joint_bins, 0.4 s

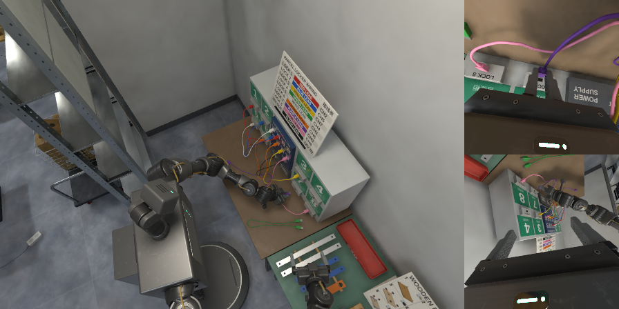R joints 79 56 -82 109 -40 16 70, 541 -171 399, 18 80 -57, -98 22 0, 110. L joints 31 26 -65 80 4 -57 72, 616 223 63, 67 11 -73, -16 99 0, 15. Torso joints 923. Base. Camera 308 -339 1643, 5 50 -86, 96 -26 -10

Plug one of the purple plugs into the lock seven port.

128 128 128 128 128 128 128 255 130 126 134 120 121 134 128 0 128 128 128 128
